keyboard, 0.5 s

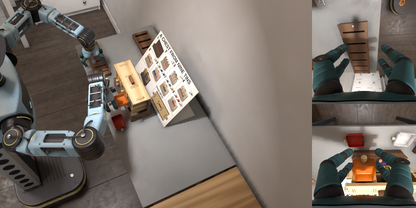R -125 1184 690, 17 98 9, -42 -1 91, 45, tips 19 -31 131, 19 31 131, -19 34 131, -19 -34 131. L -247 1241 996, 2 99 15, -94 7 -32, 71, tips 19 44 131, 19 -43 131, -19 -43 131, -19 43 131. Base. Camera 1352, 7 86 51, 100 -8 0

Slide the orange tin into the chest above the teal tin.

R> d22 f4 w10 l1
